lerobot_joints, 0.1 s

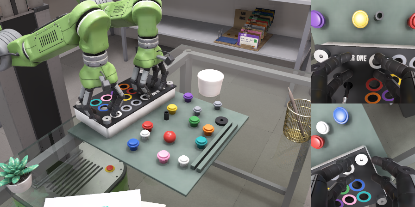R joints -14 -27 63 81 69 -158 -156, 410 -117 83, 0 0 -100, -52 -85 0, 30, tips 19 -23 147, 18 23 147, -18 23 147, -18 -23 147. L joints -19 -26 76 58 129 136 -130, 439 71 67, 0 0 -100, -14 -99 0, 40, tips 19 28 147, 18 -28 146, -18 -28 146, -18 28 146. Torso joints 659. Base. Camera 912 -600 551, -47 69 -55, 84 55 -2
{"right_j1.pos": -13.7, "right_j2.pos": -27.4, "right_j3.pos": 63.1, "right_j4.pos": 80.7, "right_j5.pos": 68.5, "right_j6.pos": -157.6, "right_j7.pos": -156.2, "right_grip.pos": 24, "right_thumb_x.pos": 18.8, "right_thumb_y.pos": -23.1, "right_thumb_z.pos": 146.6, "right_index_x.pos": 18.4, "right_index_y.pos": 23.2, "right_index_z.pos": 146.7, "right_middle_x.pos": -18.4, "right_middle_y.pos": 23.2, "right_middle_z.pos": 146.8, "right_ring_x.pos": -18.4, "right_ring_y.pos": -23.4, "right_ring_z.pos": 146.9, "left_j1.pos": -19.3, "left_j2.pos": -26.2, "left_j3.pos": 75.8, "left_j4.pos": 57.7, "left_j5.pos": 129.0, "left_j6.pos": 136.2, "left_j7.pos": -129.9, "left_grip.pos": 32, "left_thumb_x.pos": 18.8, "left_thumb_y.pos": 27.5, "left_thumb_z.pos": 146.8, "left_index_x.pos": 18.4, "left_index_y.pos": -28.2, "left_index_z.pos": 146.2, "left_middle_x.pos": -18.4, "left_middle_y.pos": -28.1, "left_middle_z.pos": 146.1, "left_ring_x.pos": -18.4, "left_ring_y.pos": 28.0, "left_ring_z.pos": 146.3, "t1.pos": 658.9, "forward.pos": 0.0, "left.pos": 0.0, "turn_left.pos": 0.0}

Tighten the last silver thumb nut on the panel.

{"right_j1.pos": -14.4, "right_j2.pos": -26.9, "right_j3.pos": 61.8, "right_j4.pos": 81.2, "right_j5.pos": 67.7, "right_j6.pos": -156.6, "right_j7.pos": -156.4, "right_grip.pos": 24, "right_thumb_x.pos": 18.8, "right_thumb_y.pos": -23.2, "right_thumb_z.pos": 146.6, "right_index_x.pos": 18.4, "right_index_y.pos": 23.3, "right_index_z.pos": 146.6, "right_middle_x.pos": -18.4, "right_middle_y.pos": 23.4, "right_middle_z.pos": 146.8, "right_ring_x.pos": -18.4, "right_ring_y.pos": -23.0, "right_ring_z.pos": 146.9, "left_j1.pos": -19.3, "left_j2.pos": -26.1, "left_j3.pos": 74.7, "left_j4.pos": 57.8, "left_j5.pos": 129.5, "left_j6.pos": 135.3, "left_j7.pos": -129.2, "left_grip.pos": 32, "left_thumb_x.pos": 18.9, "left_thumb_y.pos": 27.7, "left_thumb_z.pos": 147.0, "left_index_x.pos": 18.4, "left_index_y.pos": -28.1, "left_index_z.pos": 146.6, "left_middle_x.pos": -18.4, "left_middle_y.pos": -26.9, "left_middle_z.pos": 146.6, "left_ring_x.pos": -18.4, "left_ring_y.pos": 27.7, "left_ring_z.pos": 146.8, "t1.pos": 658.4, "forward.pos": 0.0, "left.pos": -0.1, "turn_left.pos": 0.0}
